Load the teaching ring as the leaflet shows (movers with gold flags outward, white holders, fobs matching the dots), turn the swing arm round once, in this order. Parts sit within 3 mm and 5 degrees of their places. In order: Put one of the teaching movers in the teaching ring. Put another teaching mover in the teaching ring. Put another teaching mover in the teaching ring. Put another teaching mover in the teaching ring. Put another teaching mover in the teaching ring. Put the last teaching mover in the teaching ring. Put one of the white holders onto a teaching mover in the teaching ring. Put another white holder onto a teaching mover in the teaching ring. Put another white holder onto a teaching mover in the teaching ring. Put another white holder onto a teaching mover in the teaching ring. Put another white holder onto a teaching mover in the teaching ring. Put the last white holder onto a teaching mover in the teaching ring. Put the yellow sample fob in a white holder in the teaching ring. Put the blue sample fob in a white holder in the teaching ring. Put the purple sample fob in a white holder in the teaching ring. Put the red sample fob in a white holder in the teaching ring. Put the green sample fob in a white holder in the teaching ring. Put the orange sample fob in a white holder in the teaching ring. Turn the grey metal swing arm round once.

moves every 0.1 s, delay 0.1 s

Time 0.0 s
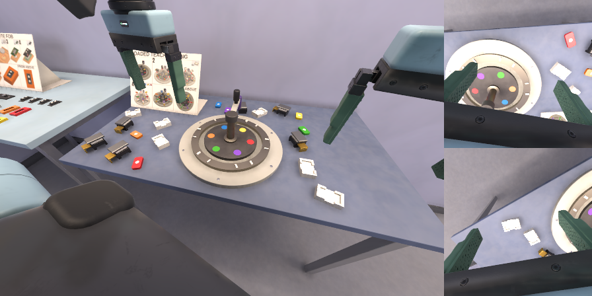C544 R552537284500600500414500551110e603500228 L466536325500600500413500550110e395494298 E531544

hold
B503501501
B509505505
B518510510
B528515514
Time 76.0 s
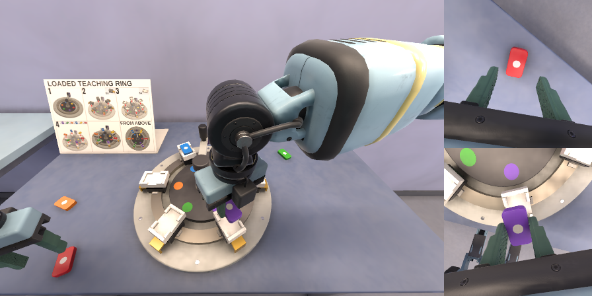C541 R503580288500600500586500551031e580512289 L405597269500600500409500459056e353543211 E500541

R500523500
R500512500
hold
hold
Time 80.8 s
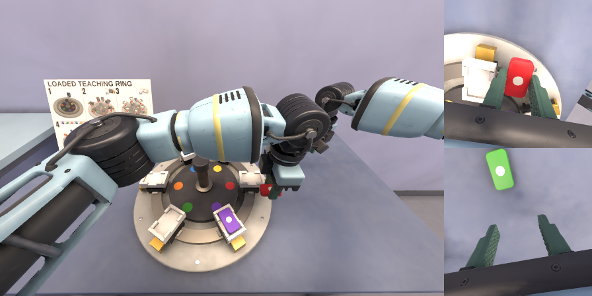C541 R577596350500600500591500542056e611534281 L533589305500600500501500400031e456542294 E500541

hold
hold
hold
L500500501
hold
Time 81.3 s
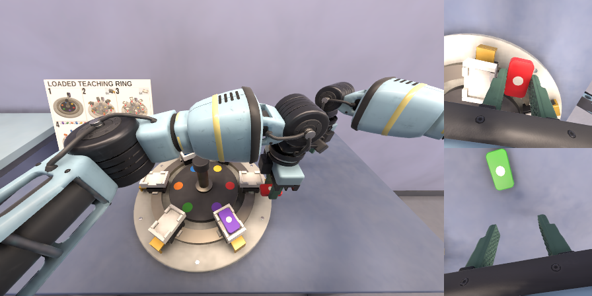C541 R577596350500600500591500542056e611534281 L532589305500600500501500400031e456542294 E500541

hold
hold
B504503500
B513509500
B525517500
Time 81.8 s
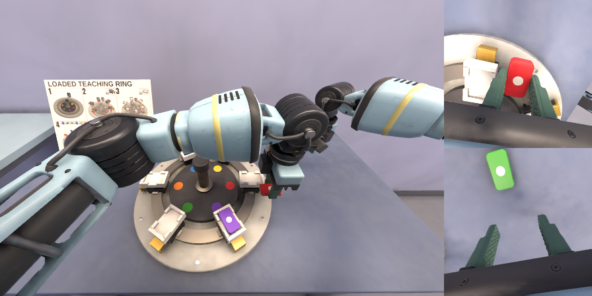C541 R576596350500600500591500542056e610534283 L532589305500600500501500400031e455542296 E500541

B532522500
B531521500
B522515501
hold
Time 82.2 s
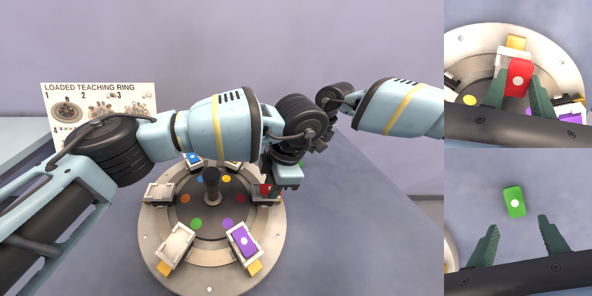C542 R577597350500600500591500542056e611533281 L533589305501600499501499400031e456542294 E500541

hold
hold
hold
hold
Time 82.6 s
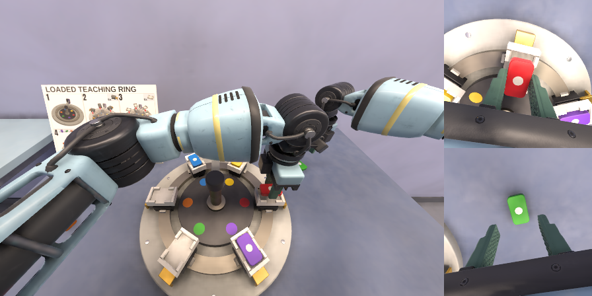C541 R577596350500600500591500542056e611534282 L532589305500600500501500400031e456542295 E500541

hold
hold
R500502500
R501517500 L501504499
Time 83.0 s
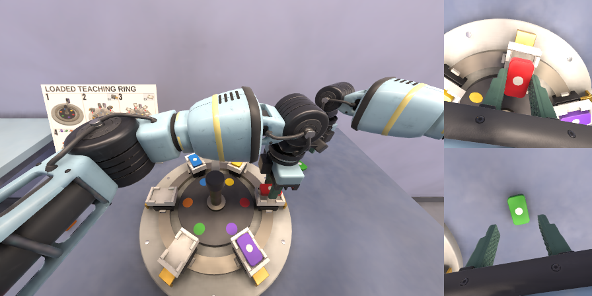C541 R577596350500600500591500542056e611534281 L532589305500600500501500400031e456542294 E500541

R501531501 L502508499
R501532500 L501510499
R501524500 L500509499
R500516500 L500507499
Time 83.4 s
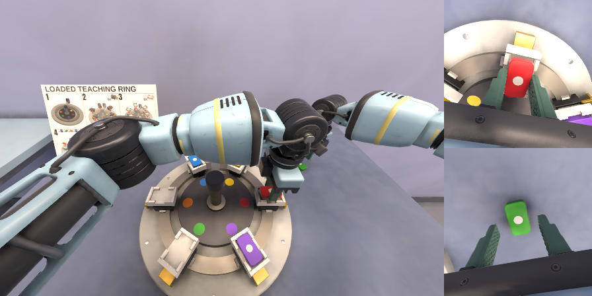C541 R577608350500600500591500542056e611539282 L533592304500600500501500400031e456544294 E500541

R500509500500500500467 L500505500500501500515
R500505500
hold
hold
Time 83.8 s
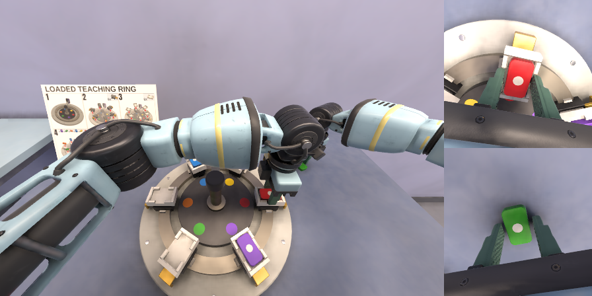C541 R577612350500600500591500542031e610541282 L533594304500600500500500400046e456544294 E500541

L499498500
L496490500
R499498499 L491482499
R497491496500498500500 L479476498500501500500
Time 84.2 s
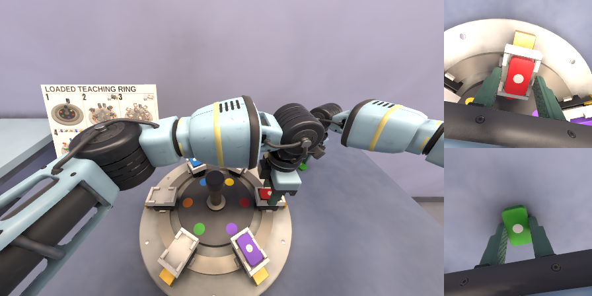C541 R577612350500600500591500542031e610541282 L532592304500600500500500400046e455543294 E500541

R492483492500494500500 L466472497500502500510
R482479482500487500500 L458469497500503500500
R473479472500481500500 L453468496500503500500e457475501
R467479466500477500500e506485493 L450471496500503501500e452474498
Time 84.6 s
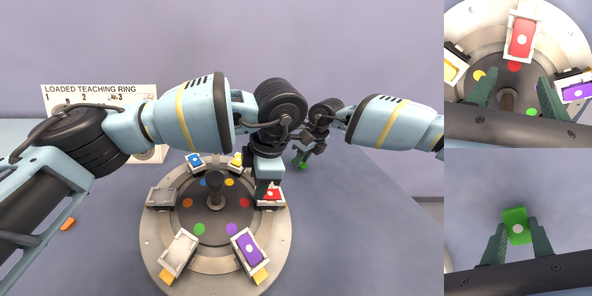C541 R573606346500600500586500551031e612538281 L519580303501600500497500400056e443538296 E500541

R464477463500475500500e503481494 L448477495499504501500e451484495
R461475463500474500500 L445487496499504500500e447485490
R461478462499473500500 L442498496499504500500e442491486
R460477463499473500500 L441504496499503501500e443499483
